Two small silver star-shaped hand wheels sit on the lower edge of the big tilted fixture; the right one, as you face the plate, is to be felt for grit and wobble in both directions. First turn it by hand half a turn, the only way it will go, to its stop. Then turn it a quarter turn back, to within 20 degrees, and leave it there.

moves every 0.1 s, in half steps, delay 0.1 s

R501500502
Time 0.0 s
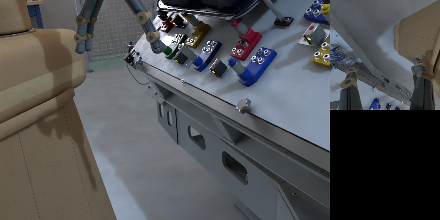C520 R482519379500600500409500540106t500437622i510562623m490562623e445441411

R503502500
R509508498494494499500
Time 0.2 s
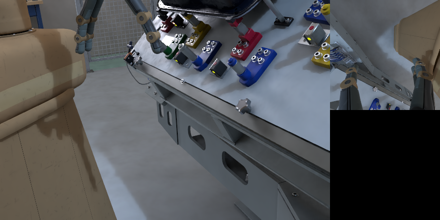C520 R482519378500600500409500540106t500437622i510562623m490562623e445441411

R519520496489484498500
R532534493483474498500
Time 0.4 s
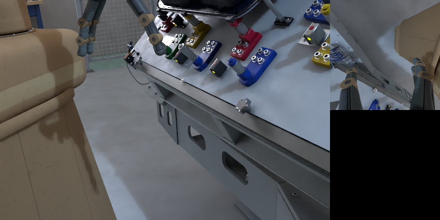C520 R483521378501600497407501537106t500437622i510562623m490562623e446441411

R551546494476464495500
R567554502473456490500
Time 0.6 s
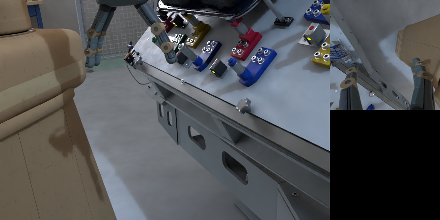C520 R486524377501600493405504529106t500437622i510562623m490562623e448443411

R582560513471446484500
R595564534472436479500
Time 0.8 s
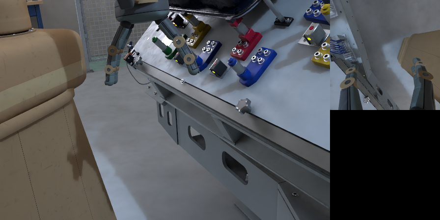C520 R495532377508598481401510507106t500436622i510563623m490563623e452446412

R606564561475430474500
R607564590481426472500
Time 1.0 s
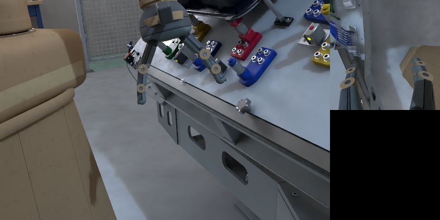C520 R506539381521594475403517481106t500436622i510563623m490563623e457450414

R598562617489424468500
R581556642496424468500
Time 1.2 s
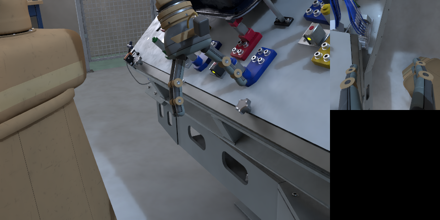C520 R519546392538590477415524453106t500436622i510563623m490563623e462455418

R559550656502426469500
R534544659508432471500
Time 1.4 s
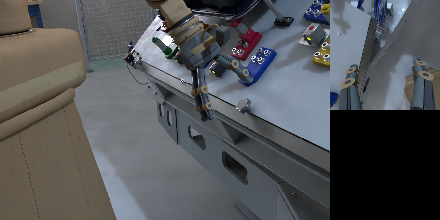C520 R527552408552585489434531431106t500436622i510563623m490563623e466460422

R513536650514440475500
R498526631516448481500
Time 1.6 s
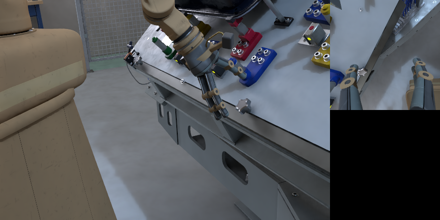C520 R530556425561579505456539419106t500436622i510563623m490563623e469464426

R490518603515460486500
R487512570510472490500
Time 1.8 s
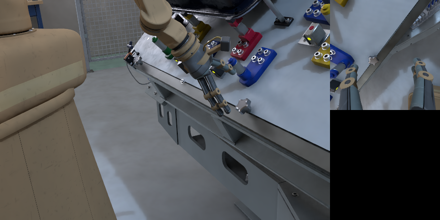C520 R530559439563575520474545415106t500436622i510563623m490563623e470468430

R492506536506486495500
R498502514
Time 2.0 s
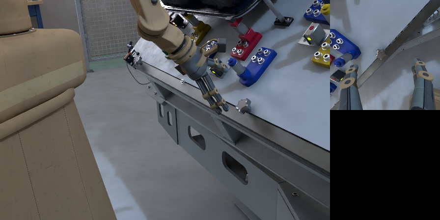C520 R529560445564572527482548414106t500436622i510563623m490563623e471470431

R501500504502498499500
hold
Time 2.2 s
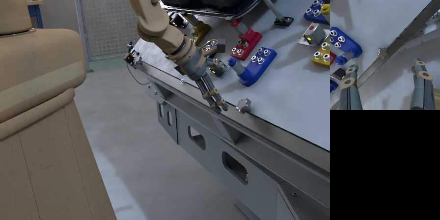C520 R529560446564572529483549415106t500436622i510563623m490563623e471470432

R500500500
R501502502498498501500t500504500i500496500m500496500
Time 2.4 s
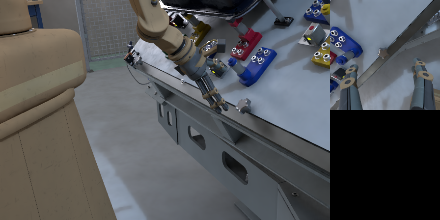C520 R529560446564571529484550415106t500436622i510563623m490563623e471470432

R505506504494494499500t500510500i500490500m500490500
R512512509489488496500t500512500i500488500m500488500
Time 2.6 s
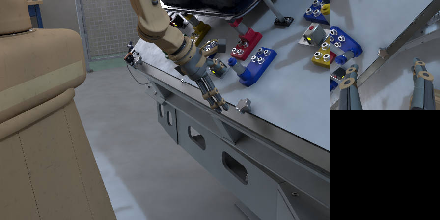C520 R529560446563572529485549414106t500439623i510560623m490560624e471471432

R517518512484482492500t500510500i500489500m500489500
R524522515481478492500t500508500i500489500m500489500
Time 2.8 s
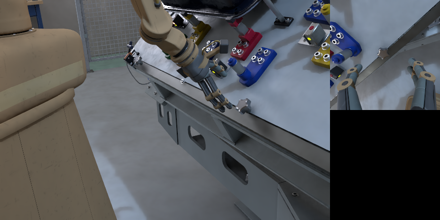C520 R530562447563572529491545411090t500447623i510552624m490552624e472472432

R526526515480476490500t500506500i500489500m500489500
R528528517480476490500t500505500i500489500m500489500
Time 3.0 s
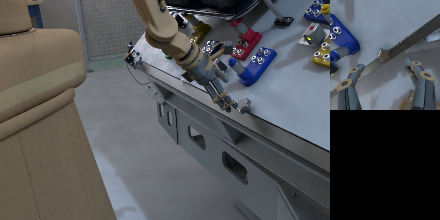C520 R533564449563572530500538408080t500451623i510546624m490546624e472476433

R526528515480478490500t500506500i500489500m500489500
R525526514484482492500t500507500i500489500m500489500
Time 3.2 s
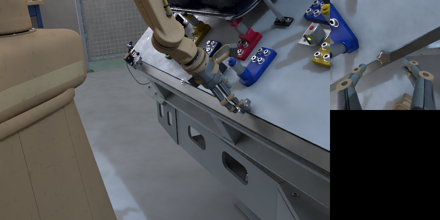C520 R536568450563572530510531405071t500454623i510539624m490539624e473480434

R522524513488488494500t500508500i500489500m500489500
R521520512492492496500t500508500i500488500m500488500
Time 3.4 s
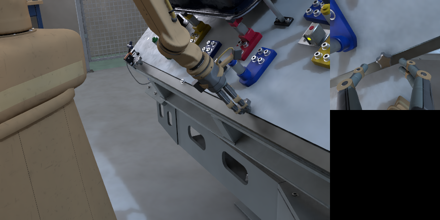C520 R539570452563572530517525405060t500458623i510533624m490533624e473485435

R517516510496494498500t500508499i500488499m500488499
R512512506t500508499i500492499m500492499
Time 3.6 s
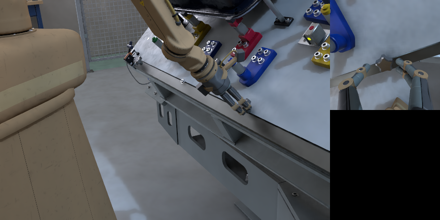C520 R541573453563572530520522405049t500463623i510527624m490527624e472489436

R505508504t500510500i500494500m500494500
R502504503t500512500i500496500m500501500
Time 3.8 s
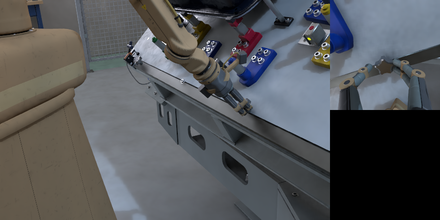C520 R542574453563572530520522405040t500468622i510522623m490523623e472492437

R502502503t500512500i500501500m500501500
Rt500502499i500497499m500496499
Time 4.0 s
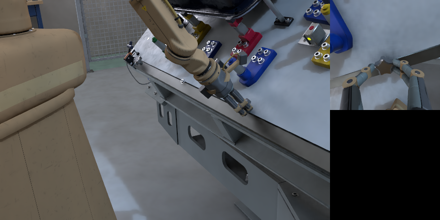C520 R542574453563572530520522405034t500474623i510521623m490523623e472493437

Rt500508497i500490497m500488497
Rt500515494i500483494m500481494
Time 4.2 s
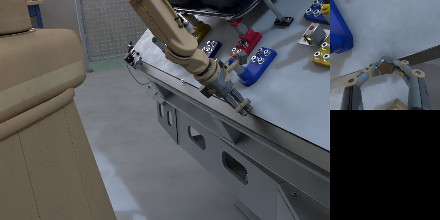C520 R542574453563572530520522405034t500475622i510522623m490523623e472493437

Rt500517494i500483494
Rt500519494i500483495m500482495
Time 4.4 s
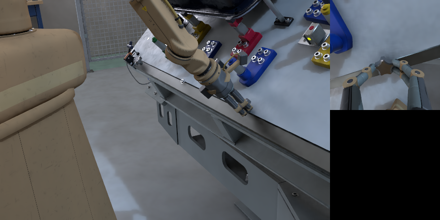C520 R542574453563572530520522405031t500475622i510520622m490521623e472493437

R500500503492492496500t500518494i500484495m500483495
R500500503484482492500t500514496i500487497m500486496
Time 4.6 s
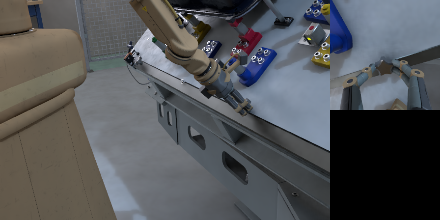C520 R542574453563572530521521405031t500475622i510520623m490521623e472493437

R500500503473470488500t500516495i500486496m500485495
R500500503462458483500t500518494i500484495m500483495
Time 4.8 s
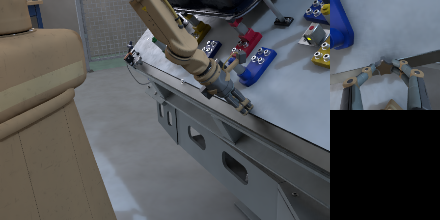C520 R542574453563571530530513406031t500475622i510520623m490521623e472493437

R500500503456450481500t500513496i500487496m500486496
R501500502450444477500t500515496i500486496m500485496
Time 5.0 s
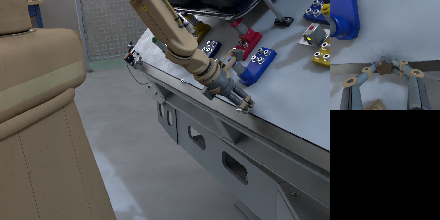C520 R542574453563572530542500409031t500475622i510520623m490521623e472493437

R501500502449442476500t500517495i500485495m500484495
R498500501449440476500t500514496i500487496m500486496
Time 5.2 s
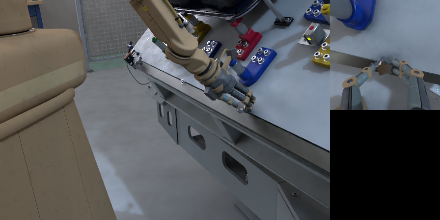C520 R542574453563572530563475427031t500474622i510519623m490521623e472493437

R498502501448440477500
R498502501446442475500t500516495
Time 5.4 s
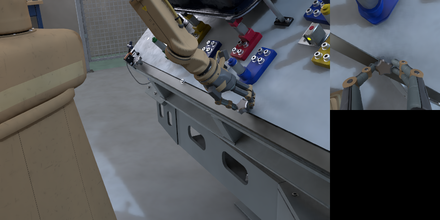C520 R542574453563571530572460443031t500474622i510519623m490521623e472493437

R498500501446440475500t500518494i500485495m500485495
R500502500448440477500t500520493i500484494m500483494
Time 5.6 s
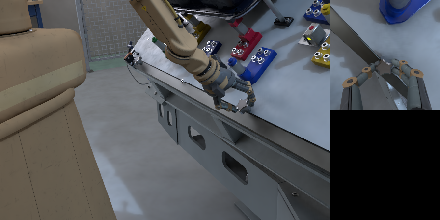C520 R542574454563571530577441477031t500475622i510519623m490521623e472493437

R500502500448442477500
R500500500448442477500
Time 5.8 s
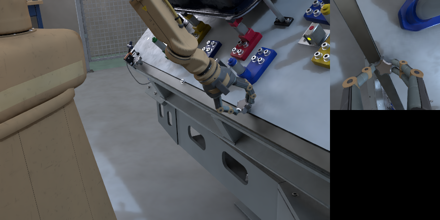C520 R542574454563572530573432508030t500475622i510519623m490520623e472493437

R500500497449442476500
R500500497449442476500
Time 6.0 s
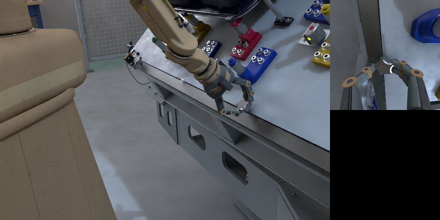C520 R542574454563572530562430537030t500475622i510519623m490520623e472493437

R500500497450444477500
R502500499450444477500
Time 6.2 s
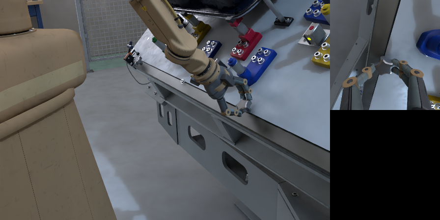C520 R542574454563572530544435562030t500475622i510519623m490520623e472493437

R502500499454448479500
R503500498458454481500
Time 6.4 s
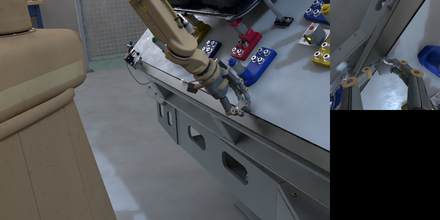C520 R542574454563572530529442576030t500475622i510519623m490520623e472493437

R503500498465462484500
R503498498471468484500
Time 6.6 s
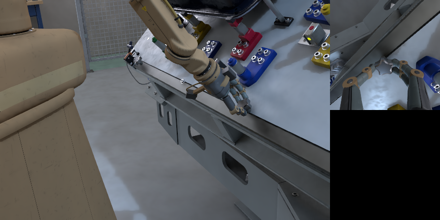C520 R542574454563572530506457590030t500475621i510520623m490521623e472493437

R503498498473470488500
R503498498477474490500
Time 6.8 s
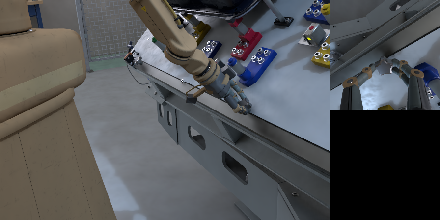C520 R542574454563572530493467594030t500475621i510520623m490521623e472493437

R503498498480478490500
R503498498484482492500
